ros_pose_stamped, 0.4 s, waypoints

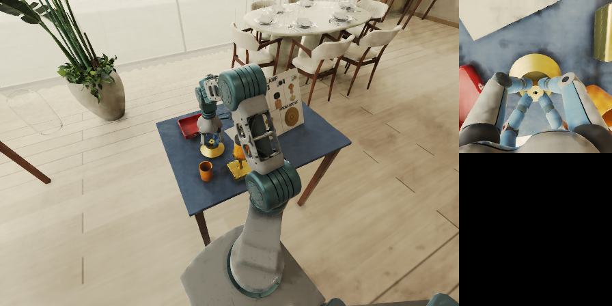R 589 -157 64, -1 0 -100, -41 91 0, 20, tips 0 -20 156, 20 0 157, 0 19 157, -19 0 156. Base. Camera 5 121 743, 54 -35 -77, -55 -84 0
pose: {position: {x: 0.5891, y: -0.1571, z: 0.0642}, orientation: {x: 0.208, y: -0.978, z: 0.000, w: 0.003}}
gripper: {position: 0.0201}
thumb: {thumb_x: 0.0000, thumb_y: -0.0200, thumb_z: 0.1558}
index: {index_x: 0.0198, index_y: 0.0000, index_z: 0.1566}
middle: {middle_x: 0.0000, middle_y: 0.0191, middle_z: 0.1566}
ring: {ring_x: -0.0193, ring_y: 0.0000, ring_z: 0.1562}
base: {forward: 0.0000, left: 0.0000, turn_left: 0.000}

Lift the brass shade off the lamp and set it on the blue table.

pose: {position: {x: 0.5883, y: -0.1574, z: 0.0503}, orientation: {x: 0.208, y: -0.978, z: 0.001, w: 0.000}}
gripper: {position: 0.0057}
thumb: {thumb_x: 0.0000, thumb_y: -0.0100, thumb_z: 0.1508}
index: {index_x: 0.0018, index_y: 0.0000, index_z: 0.1476}
middle: {middle_x: 0.0000, middle_y: 0.0021, middle_z: 0.1476}
ring: {ring_x: -0.0023, ring_y: 0.0000, ring_z: 0.1472}
